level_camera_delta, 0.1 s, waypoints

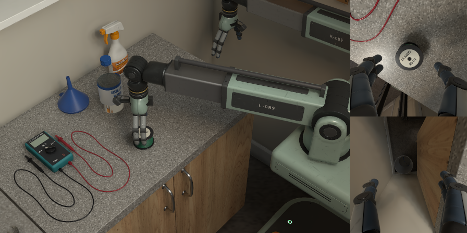R 173 1265 1675, 0 100 0, -69 0 -72, 126, tips 0 -75 146, 12 74 147, -12 74 147. L -142 1214 1179, 1 100 0, 6 0 100, 111, tips 0 65 146, 12 -63 146, -12 -63 146. Camera 1291, -2 70 71, 100 3 0

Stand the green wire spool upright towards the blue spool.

R500491500t500505500i500495500m500495500 L500507501500500500496t500494499i500506500m500506500
